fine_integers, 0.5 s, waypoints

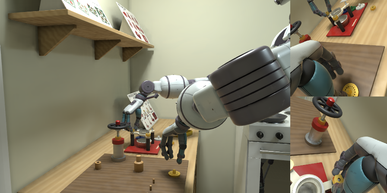R 843 -121 116, -1 -1 -100, 56 83 -1, 17, tips 20 39 153, 34 74 154, 9 77 154. L 528 151 86, 0 1 -100, -85 53 0, 40, tips 21 -28 153, 34 -88 154, 9 -88 154. Base. Camera 282 1089 457, 37 -92 -12, -93 -37 -1
84289,-12140,11561,-9196,-29954,144,1656,2003,3874,15304,3402,7415,15433,870,7725,15391,52774,15139,8584,-15192,27424,97,3968,2126,-2788,15323,3364,-8769,15437,918,-8824,15423,0,0,0

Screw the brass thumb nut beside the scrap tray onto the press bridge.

84299,-12077,11564,-18953,-25050,44,192,2305,5253,14926,3267,6796,15241,854,7191,15189,52805,15118,8603,-15190,27418,109,3967,2142,-2826,15328,3360,-8689,15433,916,-8833,15419,-26,5,-4
